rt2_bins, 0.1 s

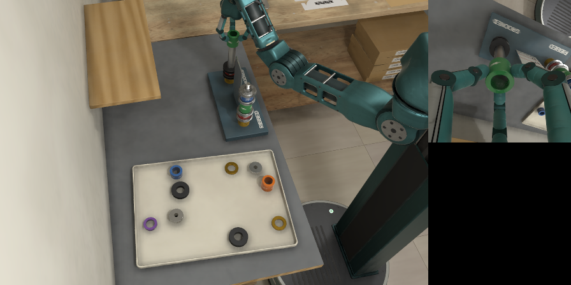R 378 -510 240, 0 -1 -100, 12 99 -1, 35, tips 0 -25 152, 22 13 152, -22 13 152. Base. Camera 645 484 1124, -12 -55 -83, -98 19 2

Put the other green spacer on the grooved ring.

0 128 128 127 128 128 128 220 128 128 128 128 128 128 128 128 128 128 128 128
